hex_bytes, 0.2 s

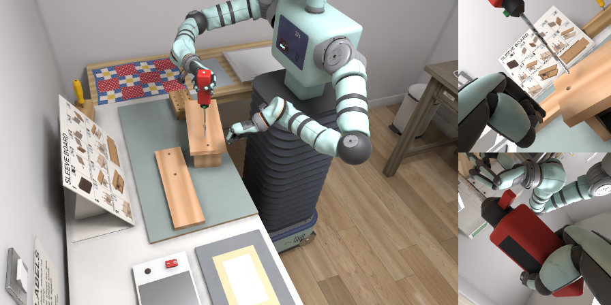R -51 642 916, -10 5 -99, 99 -2 -10, 18, tips 11 26 102, 16 67 109, 3 46 104. L 46 844 900, -36 93 -3, 87 35 34, 0, tips 18 -37 68, 14 -40 105, 6 -36 63. Base. Camera 1867, 3 70 71, 100 -5 0

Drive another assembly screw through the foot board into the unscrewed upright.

82C8828B17AA7FE7F5F58800800800800800800800800800800800800800800800FFF800800800800800800800800800800800800
